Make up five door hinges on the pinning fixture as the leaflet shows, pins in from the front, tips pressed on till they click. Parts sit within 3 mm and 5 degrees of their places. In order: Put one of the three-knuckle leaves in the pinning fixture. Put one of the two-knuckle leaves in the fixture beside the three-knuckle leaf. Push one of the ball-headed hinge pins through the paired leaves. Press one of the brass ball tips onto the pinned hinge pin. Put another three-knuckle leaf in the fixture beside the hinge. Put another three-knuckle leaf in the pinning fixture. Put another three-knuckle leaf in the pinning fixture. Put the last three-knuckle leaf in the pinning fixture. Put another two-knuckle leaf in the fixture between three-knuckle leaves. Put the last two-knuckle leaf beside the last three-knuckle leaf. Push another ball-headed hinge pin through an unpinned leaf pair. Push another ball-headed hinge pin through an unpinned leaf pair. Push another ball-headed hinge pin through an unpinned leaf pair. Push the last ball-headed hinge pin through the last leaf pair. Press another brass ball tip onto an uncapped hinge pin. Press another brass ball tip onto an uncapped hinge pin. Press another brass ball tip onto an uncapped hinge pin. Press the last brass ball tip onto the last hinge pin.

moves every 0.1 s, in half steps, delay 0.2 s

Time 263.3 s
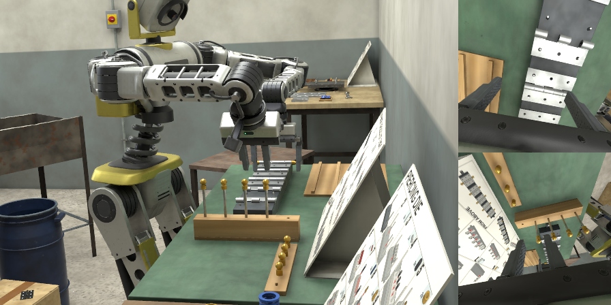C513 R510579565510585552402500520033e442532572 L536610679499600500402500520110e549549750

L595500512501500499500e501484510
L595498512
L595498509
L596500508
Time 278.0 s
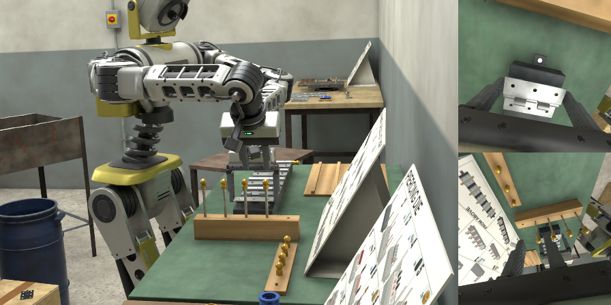C513 R510579565510585552402500520033e442533572 L510616628500600500402500520100e532554696

L500500500
L501502501
L501506501
L500506500
L500506500
L500506500
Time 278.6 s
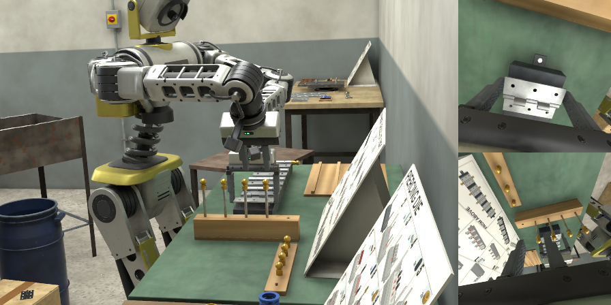C513 R510579565510585552402500520033e442533572 L510618628500600500402500520100e532554696

L501506499
L500506500
L500506500
L500508500
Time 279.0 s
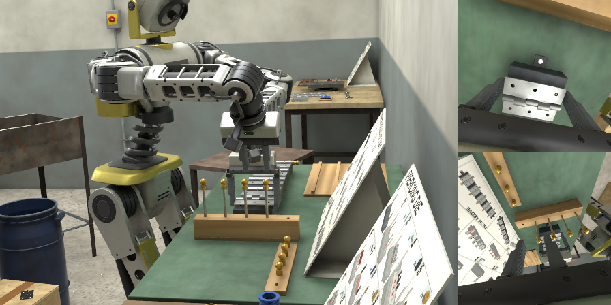C513 R510579565510585552402500520033e442533572 L510619628500600500402500520100e531555696

L500508500
L500506500
hold
hold
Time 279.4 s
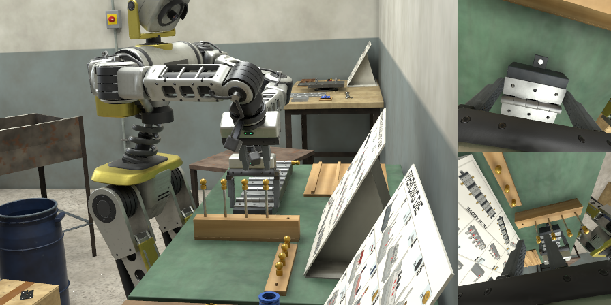C513 R510579565510585552402500520033e442533572 L510620628500600500402500520100e531556696

L500500500
hold
hold
hold
L500500500500500500514
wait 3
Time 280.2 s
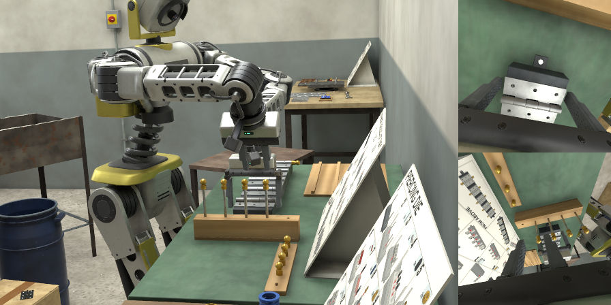C513 R510579565510585552402500520033e442533572 L510620628500600500402500520110e531556696

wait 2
R501502504 L500480500
R501504510 L501456501
R502504516 L504440510
R502506518 L509436525500500500497
R503506520 L517452554
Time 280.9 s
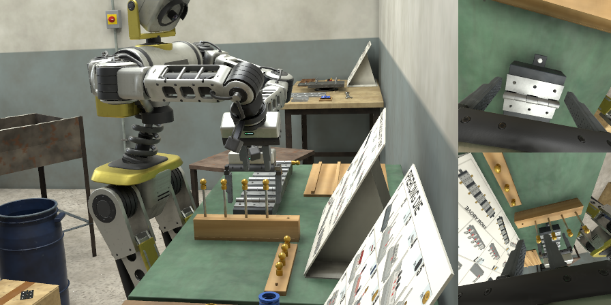C513 R510580566510585552402500520033e441533572 L510614628500600500402500520110e533552697

R506506520 L525474578
R507508521 L526486590
R504508521 L523490593501500501495
R504506521 L525490592
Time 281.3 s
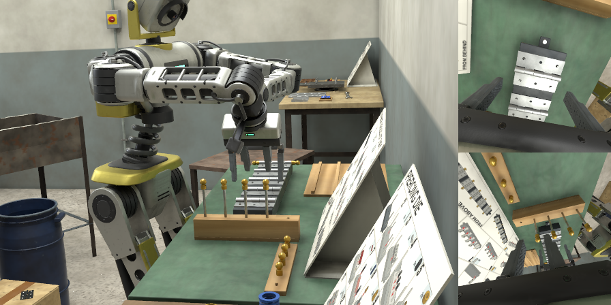C513 R512581571510585552402500520033e440534572 L515604644500600499402500520107e542548711

R504506521 L527488592
R503508520 L529486593
R503508520 L527484592500500500496
R503506520 L529484590
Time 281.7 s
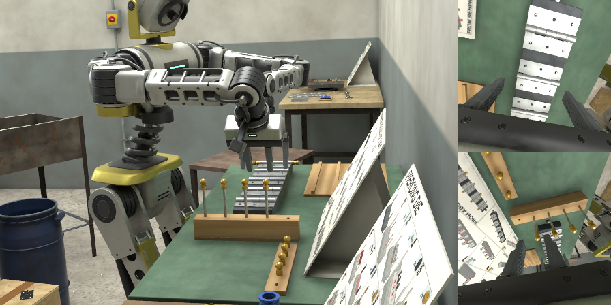C513 R513582575510585552402500520033e439534572 L520602662500600499402500520102e549547731

R503506520 L530488589503500500497
R503508520 L529490587
R503510520 L529490587
R504510518 L526488588
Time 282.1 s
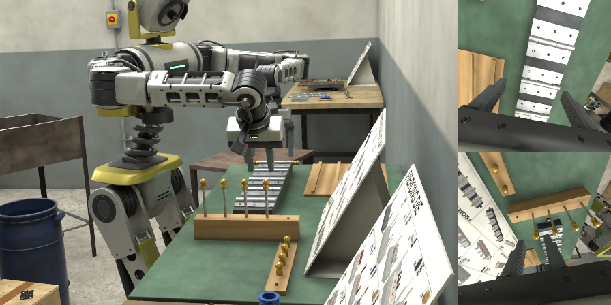C513 R513584580510585552402500520033e438535571 L527599682500600500402500520095e549544753

R504510518 L525488589500500500496
R504512518e500498500 L525488589
R503512517e500498500 L525488589
R503514514e500502500 L523490582
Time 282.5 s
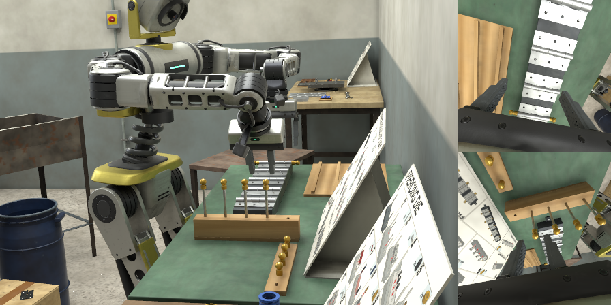C513 R514587584510585552402500520033e438536571 L533596704500600499402500520091e542541776

R503514511 L522490569501500501497
R503510508 L517490554501500501507
R501508504 L512494540
L507498521
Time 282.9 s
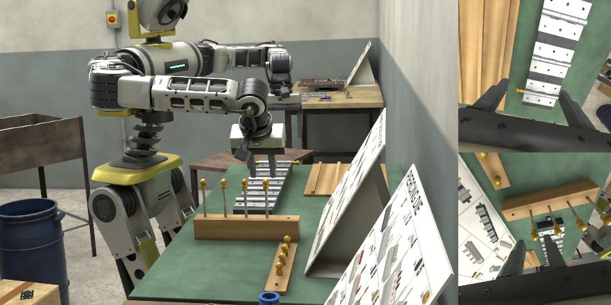C513 R515589587510585552402500520033e438536572 L538594718500600499402500520088e532538791

hold
hold
hold
hold
